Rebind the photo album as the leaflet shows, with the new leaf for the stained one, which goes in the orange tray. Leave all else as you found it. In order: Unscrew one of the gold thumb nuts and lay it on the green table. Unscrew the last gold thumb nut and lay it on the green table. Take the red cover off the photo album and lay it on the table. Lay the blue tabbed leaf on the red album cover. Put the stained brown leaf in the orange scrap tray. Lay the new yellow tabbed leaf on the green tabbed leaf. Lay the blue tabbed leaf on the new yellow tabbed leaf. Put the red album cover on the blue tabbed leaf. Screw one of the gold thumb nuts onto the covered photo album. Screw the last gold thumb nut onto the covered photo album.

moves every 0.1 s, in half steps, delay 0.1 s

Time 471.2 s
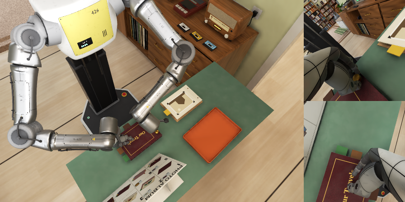C560 R475762336567570523434571477011t515531634i516570635m507547580r489544572e376698324 L499764369501600500542500409014t516466634i526435636m506436635r489457565e540669407

L502498504499390502500t501486496i498509497m500504498r500499497
L502498504499390502500t501486496e563502582
L501500503499390502500t501486496r500499498
L501500503497396501500t500486496e551490578
L502498504497408501500t500486496r500499499
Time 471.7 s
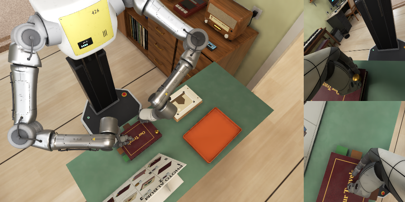C560 R475762336567570523434571477011t515531634i516570635m507547580r489544572e376698324 L499764369501600501599499490014t516466634i526436635m506437634r489455561e556669427

L503500502497416501500t500486496r499498499
L501500503499420502500t500486496e523532576
L497500505498422503500t500487496i498510497e508584605
L495500504496420502500t500487496
L495500504496410499500t500486496
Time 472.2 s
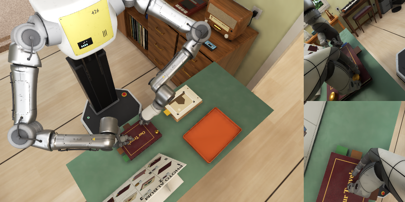C560 R475762336567570523434571477011t515531634i516570635m507547580r489544572e376698324 L499764369500600502578499563014t516465634i526435636m506436634r488453560e563675447

L496500502497398498500t500486496
L497500501497392498500t500486496
L497500501497388498500t500486496m500503499
L497500501497388498500t500486496
L497500501499388497500t499486496e362602495
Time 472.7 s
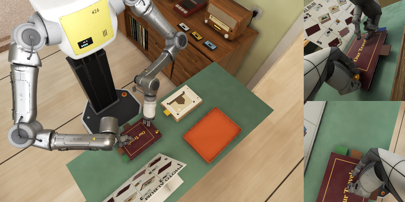C560 R475762337567571523434571476011t515531634i516570635m507547580r489544572e376698324 L499764369499600501491499600014t516466634i526436636m506436634r488453560e542712472

L497500501501390496500t499486496
L498500499501390496500t499486496e361564451
L497500501501390496500t499486496
L497498501502394497500t499486496e375528428
L497496501502432497500t499486496
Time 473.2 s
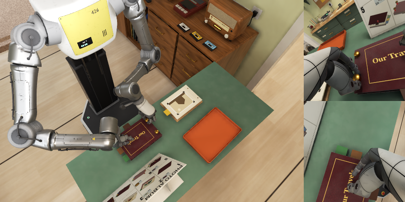C560 R475762337567570523434571476011t515531634i516570635m507547580r489544572e376698324 L499764369498600499410499543014t516466634i526436636m506437634r488453560e505733464

L498494499t499486496
L500490500502496497500t499486496
L500488500t499486496
Lt498488497i498508497m501502500
Lt498488497
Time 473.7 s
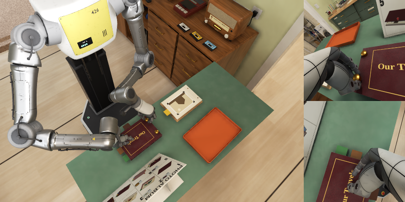C560 R475762336567570523434571477011t515531634i516570635m507547580r489544572e376698324 L499762369500600500403500523014t516465634i526435636m506436635r488453560e495734457

Lt498488496
Lt498488496i499509497m500502499
Lt498489496
L501494503t498491497i499508497
L501488506t498491497
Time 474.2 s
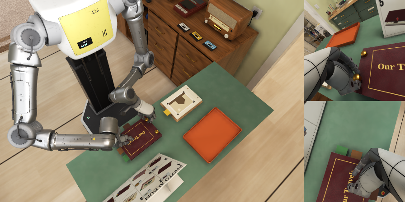C560 R475762336567570523434571477011t515531634i516570635m507547580r489544572e376698324 L499762369500600501403500523014t516465634i526435636m507436635r488453560e495734457

L506484519500508500500t498491497
L514484536500516500500t498490497i498507498m500501499
L522492556500524500500t498489497e547500569
L526502571500530500500t498488497i498508498m500502499e559494591
L527514574499530502500t498487496i498510497m500503499e555490601
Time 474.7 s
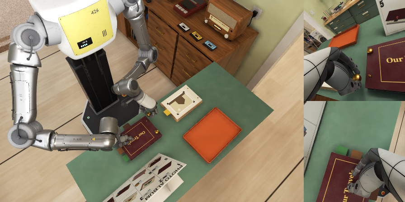C560 R475762336567570523434571477011t515531634i516570635m507547580r489544572e376698324 L502759378500600500407500537014t516465634i526435636m507435635r488453560e500735466

L525522566499526502500t498487496m500504499e546484595
L519532550500516500500t498487496e531486572
L512542535500508500500t498487496e515490552
L508542520t498489497i498509497m500502499e505494532
L503532509t498490497e500496517
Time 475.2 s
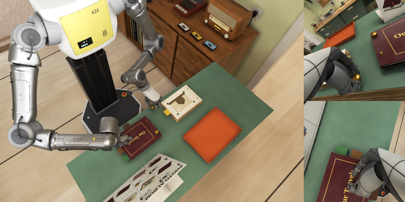C560 R475762337567570523434571476011t515531634i516570635m507547580r489544572e376698324 L508768393500600500415500552014t516465634i526435636m507436635r488453560e511731488

L499522504t497490497
L501512503t498493498i499507498m500501500
L500504500t499497499i500502499
Lt500500499i500499500m500499500
L500500500t500501500
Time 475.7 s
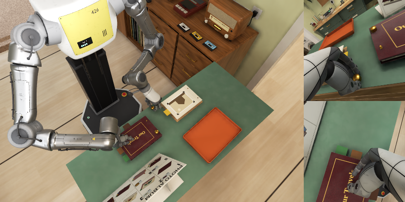C560 R475762337567570523434571476011t515531634i516570635m507547580r489544572e376698324 L508772393500600500415500552015t516466634i526435636m507435635r488453560e511731491

Li500499500m500499500
Li500499500m500499500
Lt500502500i500497500m500497500
Lt499506500i499491500m500493500r500501503
Lt499509500i500486499m500490500r500501505
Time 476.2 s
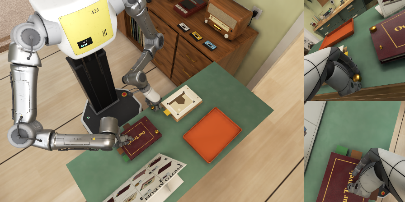C560 R475762336567570523434571476011t515531634i516570635m507547580r489544572e376698324 L508772393500600500415500552020t515469634i526432636m507432635r488453560e511731491

Lt499506500i499487499r500501506
Lt500502500i500495500r500501506
Li500502500r501501505
Lr501502504
Ri496527501 Li500503500
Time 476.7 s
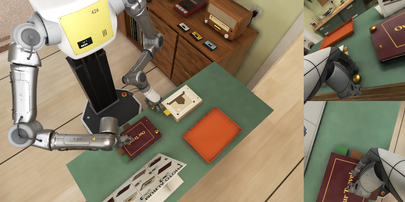C560 R475762336567570523434571476011t515531634i516570635m507547580r489544572e376698324 L508772393500600500415500552037t514475634i525421635m507423635r489455569e511731491

hold
Lr500500501
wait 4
L500500500
hold
hold
L498488499
L499474497
L501458491500504500500
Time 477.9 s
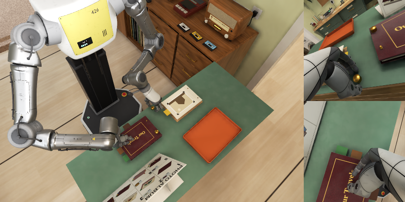C560 R475762336567570523434571476011t515531634i516570635m507547580r489544572e376698324 L508771393500600500415500552036t514475634i525424635m507423635r489456572e510731491

Ri497527501 L502448480500508500500
L504450459500518500500e533492455
L506456439500526500500e545486441
L508464425500532500500e545480434
L509472419500534500500t500501500i500498500m499498500e545476434
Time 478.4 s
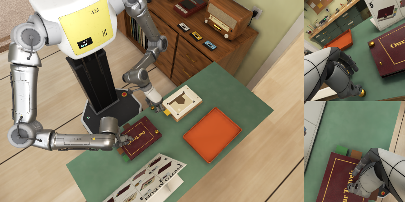C560 R475762337567570523434571476011t515531634i517570635m507547580r489544572e376698324 L509759384500600500422500563036t514475634i525424635m507423635r489456572e517729482

Ri496527501 L512480416500534500500
L513488414500534500500t500502500i500498500m500498500
L512492416499532502500
L508492421499530502500t500502500i500499500m500499500
L507494440497524501500
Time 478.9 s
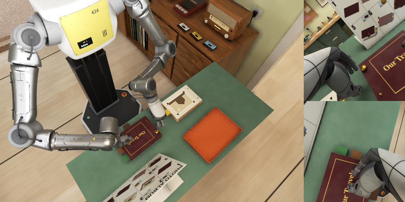C560 R475762336567571523434571477011t515531634i516570635m507547580r489544572e376698324 L512755361501600501446499584040t514477634i525421635m507421635r489456572e528722463

L506498463497522501500e527476478
L502500482499552502500
L501502496499588502500
L503504502499606502500
L502502504498608503500
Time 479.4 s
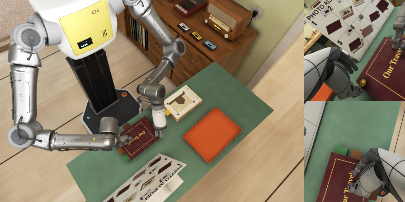C560 R475762336567570523434571477011t515531634i516570635m507547580r489544572e376698324 L513754351501600501489499599042t514478634i525421635m507420635r489456572e541711458

L501502503499604504500
L503502502501602503500
L506500502501598503500
L504500501502596504500e501438418
L500500500502600504500
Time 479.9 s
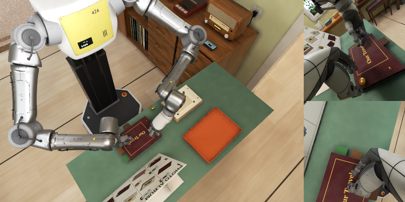C560 R475762336567571523434571477011t515531634i516570635m507547580r489544572e376698324 L514756351502600500577499564042t514478634i525421635m507420635r489456572e560681446

L497498501503606502500
L497500501502608501500
L497502501502608501500
L496504502504608501500
L498504503504608498500e425484405
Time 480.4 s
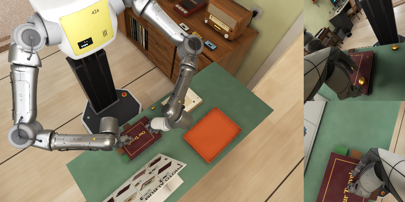C560 R475762336567571523433571477011t515531634i516570635m507547580r489544572e376698324 L514756351500600498595500470042t514478634i525421635m507420635r489456572e549677422

Ri497528501 L499502502502608497500
L499502502502608497500
L499504502502608497500e444488447
L501502503502606497500
L501502503502576497500
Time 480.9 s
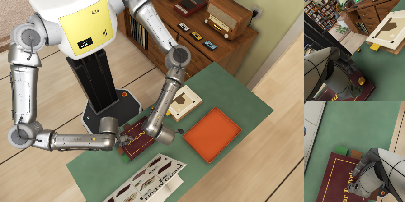C560 R475762337567570523434571477011t515531634i516570635m507547580r489544572e376698324 L513757351498600499524499403042t514478634i525421635m507420635r489456572e533673403

L501502503501532498500
hold
Ri496528501 L502500504499500497500
hold
hold
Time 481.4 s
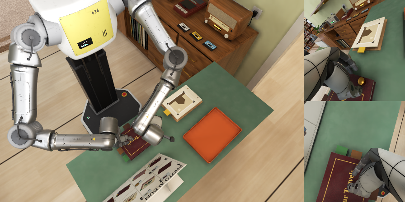C560 R475762336567570523434571477011t515531634i516570635m507547580r489544572e376698324 L513757351500600500490500400042t514478634i525421635m507420635r489456572e531672401

L502506501
L500514500
L499524502
L499530502
L499524502
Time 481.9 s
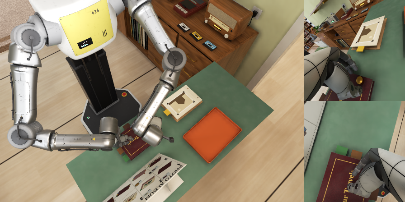C560 R475762336567570523434571477011t515531634i516570635m507547580r489544572e376698324 L513760351500600500491500400042t514478634i525421635m507420635r489456572e529674401

L501514503
L501508503
hold
hold
Lt500498500i500501500m500502500
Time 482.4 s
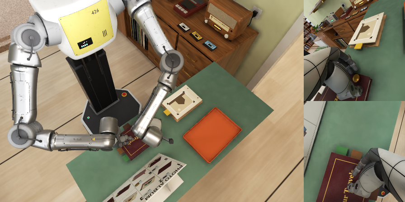C560 R475762336567570523434571477011t515531634i516570635m507547580r489544572e376698324 L513764351500600500491500400042t514478634i525421635m507420635r489456572e527677400

Lt501495500i500504500m500505500
hold
Lt501496500i500504500m500505500
Lt501497500i500504500m500505500
Ri497528501 Lt500497500i500504500m500505500
Lt500497500i500504500m500505500
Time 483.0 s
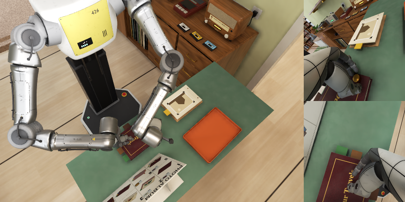C560 R475762336567570523434571477011t515531634i516570635m507547580r489544572e376698324 L513764351500600500491500400028t515472634i525427635m507428635r489456572e527677400

Lt501497500i500504500m500505500
Lt501496500i500504500m500505500
Li500504500m500505500
Lt501497500i500504500m501500500
Lt501497500i500504500m500499499
Lt500501500i501500500m500502499
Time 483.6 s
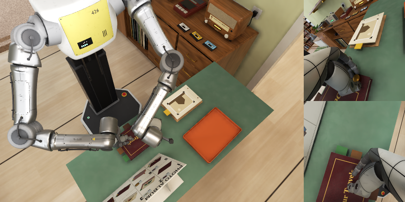C560 R475762337567570523434571477011t515531634i516570635m507547580r489544572e376698324 L513764351500600500491500400018t516467634i525434635m507434636r489456572e527677400

Lt500494498i500503499m500506498r500500499
Lt501488497i499505498m500509498r500500497
Ri496527501 Lt501490498m500507498
Lt501489497m499507497r500500497
L502500501500486500500t501489497r500500497
L502500501500446500500t501489497r500500497
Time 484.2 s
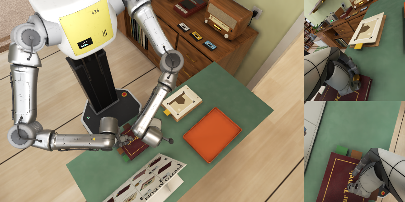C560 R475762336567570523434571477011t515531634i516570635m507547580r489544572e376698324 L513764351500600500492500400015t516465634i526435635m507435636r489456568e527677400

L499500502500408500500t500489497i499505499r500500497e513508516
L501500503499392502500t501487496i499506498m500508496r500500497
L502500501499390502500t501485495i499507497m500509496r500499497
L502500501499390502500t501484495i499508497r500499497e560514561
L501500503499390502500t501485495
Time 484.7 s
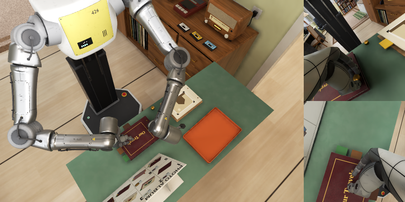C560 R475762336567570523434571477011t515531634i516570635m507547580r489544572e376698324 L513765351501600500572499431014t516465634i526435635m507435635r489456563e534680407

L501500503499390502500t500485495r500499498
L502498501498390503500t501485495i498507498e565514596
L502500501498390503500t501484495r499498499
L502500501497390501500t500485495
L501500503497396501500t500485495e533524593
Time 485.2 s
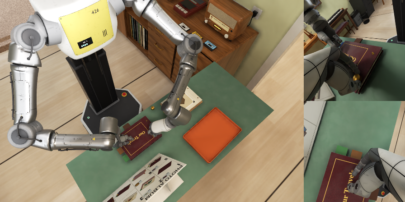C560 R475762336567570523434571477011t515531634i516570635m507547580r489544572e376698324 L513764351501600501596498527014t516464633i526434635m507435635r489454560e552683431

L499502502496398502500t500485495e505562595
L497502501496398502500t500485495
L497500501497396501500t500485495e442614584
L497500501496394499500t500485495
L497500501497390498500t500484495
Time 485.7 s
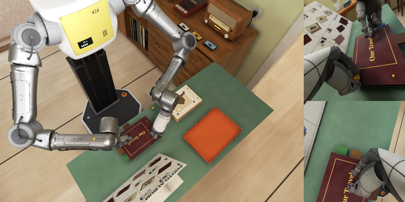C560 R475762336567571523433571476011t515531634i516570635m507547580r489544572e376698324 L513764351500600502532498595014t516465634i526435635m507436635r488453560e550700455

L498500499497390498500t500484495
L498500499498390496500t500484495
L498502499499388497500t500484495e370568464
L498502499499388497500t500483495e390540441
L498502499501390496500t500483495
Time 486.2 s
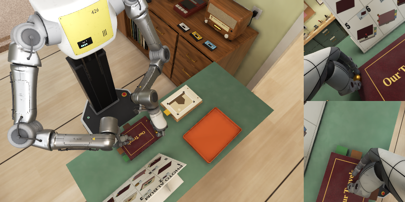C560 R475762337567570523434571476011t515531634i516570635m507547580r489544572e376698324 L513764351498600500434499575014t516466634i526435635m507437634r488453560e518727458

Ri497526501 L498500499502394497500t500483495e399510421
L498500499502432497500t500483494i499506498m500506497
L498502499501474496500t500482494
Lt500483494
Lt500483494
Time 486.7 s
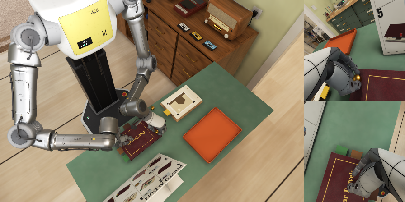C560 R475762337567570523434571477011t515531634i516570635m507547580r489544572e376698324 L513764351500600500403500523014t516466634i526435635m507436634r488453560e499730444

L502500501500500500500t500484495
Lt500483495
Ri496526502 L500500500t500484495
Lt500483495
Lt500484495
Lt500484495
L502500501t500484495
Lt500484495
Lt500484495
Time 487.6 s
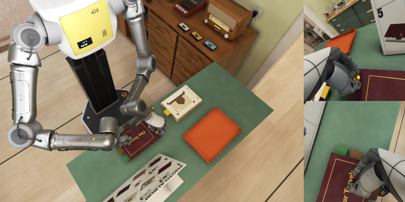C560 R475762336567570523434571477010t515531634i516569636m507547580r489544572e376698324 L513764352500600500403500523014t516465634i526435635m507436634r488453560e498730444

Ri497526500 Lt500492498i499503499m500504499
Lt500499500i500501500m500501500
Lt500501500i500499500m500499500
Ri496526501
L499500502t500500499i500499500m500499500
Lt500500499i500498500m500498500
Lt499504500i500495500m500494500
Ri497526502 Lt499509500i500491500m500488500r500502505
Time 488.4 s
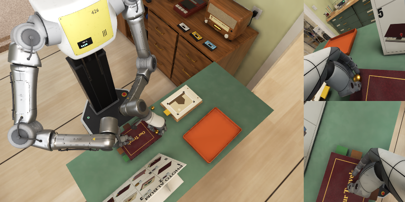C560 R475762337567571523433571477011t515531634i516570635m507547580r489544572e376698324 L513764352500600500403500523018t516468633i526433635m507434635r488453560e498730444

Lt499507500m500491500r500501505
Lt499503500r500501506
Lr501501505
Lr501501505
L500500500500526500500r500502504
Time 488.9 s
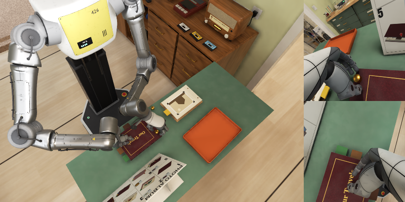C560 R475762337567570523434571477011t515531634i516570635m507547580r489544572e376698324 L513764352500600500403500523035t514475634i526424635m507424635r489455567e498730444

L501500498500570500500r500501502
L503500499500598500500e603486566
L503500502499608502500
L501500503501610503500
Ri496526501 L499496502499612502500e627432538
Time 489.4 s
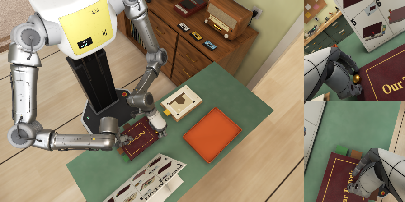C560 R475762337567570523434571477011t515531634i516570635m507547580r489544572e376698324 L513765351501600501436500577035t514475634i526424635m507424635r489457571e517727456

L499498502499610504500
L501498503499610504500
L499498502499608504500
L502498501501604506500i499499501
Ri496525501 L504498501502598504500
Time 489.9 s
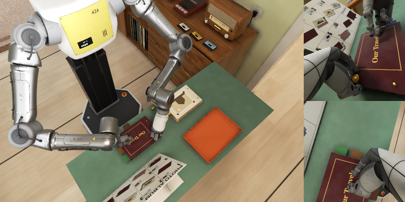C560 R475762336567571523433571477011t515531634i516570635m507547580r489544572e376698324 L513765351502600500535499594035t514475634i526424635m507424635r489457571e549703457

L506498502502594504500e528404413
Ri496525502 L503500502503596502500
L499500502502602501500
L496498502503608502500i501501499
L496498502503610502500i501501499
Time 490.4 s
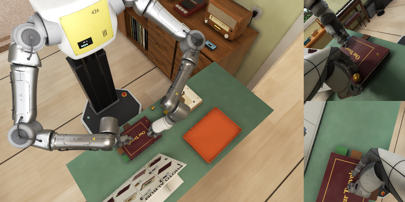C560 R475762336567571523433571476011t515531634i516569636m507547580r489544572e376698324 L514765351502600499596499528036t514475634i525422636m507424635r489457571e555681435

L496498499502610501500
Ri497526501 L497498501503610499500e420484394
L497496501504610498500
L497496501502610497500
L499498502502610497500e433486439
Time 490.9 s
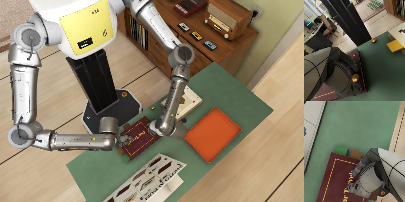C560 R475762336567571523433571477010t515531634i516569636m507547580r489544572e376698324 L514765351499600499580500440035t514475634i526424635m507424635r489457571e537679410

L499498502502610497500
L499496502501604498500
Ri497527501 L499498502501564498500
L501498503502522497500
hold
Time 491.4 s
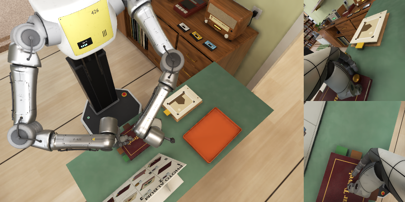C560 R475762336567570523434571477010t515531634i516569636m507547580r489544572e376698324 L513764351499600500493500400035t514475634i526424635m507424635r489457571e527676400

Lm500501501
Lt500497501i500504501m500504501
hold
Lt501496500i500505500m500506499
Ri496527500 Lt501495500i500506500m500506500
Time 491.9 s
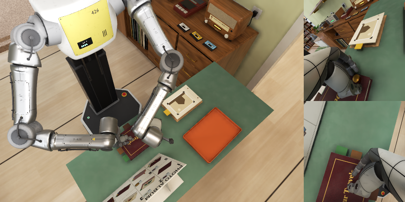C560 R475762336567570523434571477011t515531634i516569635m507547580r489544572e376698324 L513764351500600501491501400030t515473634i526426636m507427636r489457571e527676400

Lt501495500i500506500m500505500
Ri496527501 Li500506500m500505500
Lt501496500i500507500m500506500
Lt500499500i500506500m500501500
Lt500498499i500502499m500502499
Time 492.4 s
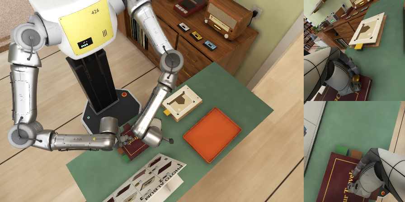C560 R475762337567571523434571477011t515531634i516570635m507547580r489544572e376698324 L513764351500600501491501400017t516468635i526435636m507434636r489457571e527676400

L500500500t501492498i499503498m499504498r500500499
Lt501487496i498505497m499506497r500500497
Lt501489497r500500497
Lt501490498r500500497
Lt500491498r500500497
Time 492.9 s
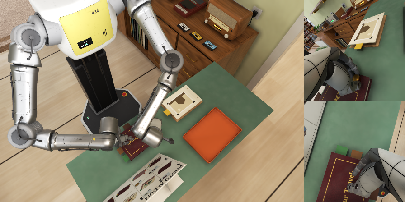C560 R475762337567571523433571477011t515531634i516570635m507547580r489544572e376698324 L513764351500600501491501400015t516466634i525436635m506435635r489456568e527676400

Ri497525502 Lt500490498r500500497
Ri497524502 L499498502499494502500t500490497r500500497
L499500502499454502500t500490497i499506499r500499497e503502502
Ri497524502 L499500502500412500500t500489497m500506498r500499497
L501498503500394500500t500489497i499507498
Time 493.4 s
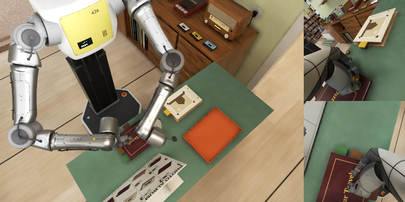C560 R475762336567570523434571477011t515531634i516569635m507547580r489544572e376698324 L513765351500600500515500401014t516466634i526435636m506435635r489456563e527676400

L501500503500392500500t500488496i499509497r500499498
L502500501499392502500t500487496m500507497e558510557
L502500501499392502500t500487496r500499499
L502500501499390502500t500487496r500499499
L502500501497390501500t500487496e570512596
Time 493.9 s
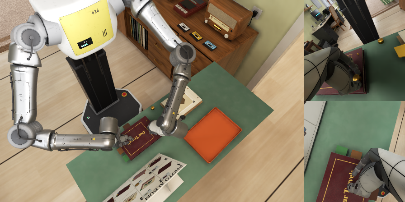C560 R475762336567570523434571477011t515531634i516569636m507547580r489544572e376698324 L513765351501600501593500463014t516466634i527436636m507436635r489454561e541679414

L502500501497392501500t500487496
L503500502497392501500t500487496m500506498
L503500502497398501500t500487496
L501500503497404501500t500487496i497508497e517542589
Ri496525501 L499500502496404499500t500488496e489582594
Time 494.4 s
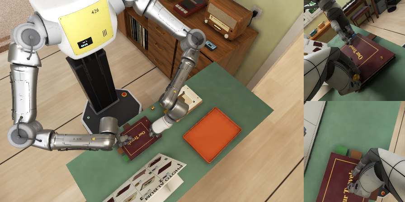C560 R475762336567570523434571477011t515531634i516569636m507547580r489544572e375698324 L513764351501600502581498558014t516465634i527436636m507435635r489454560e557681439

L498500503496404499500t500488496
L499500502496400499500t500487496
L499502502497394498500t500487496
L499500502498392496500t500487496
L497500501499390494500t500487496
